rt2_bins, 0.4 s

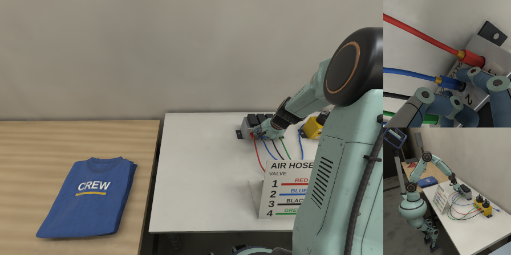R 454 -249 61, 29 -7 -95, 93 -21 30, 34, tips 0 28 103, 20 11 147, -20 11 146. Base. Camera 50 193 670, 66 -15 -74, -22 -98 0

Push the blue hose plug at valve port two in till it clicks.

0 116 130 126 125 118 131 195 128 128 128 128 128 128 128 128 128 128 128 128
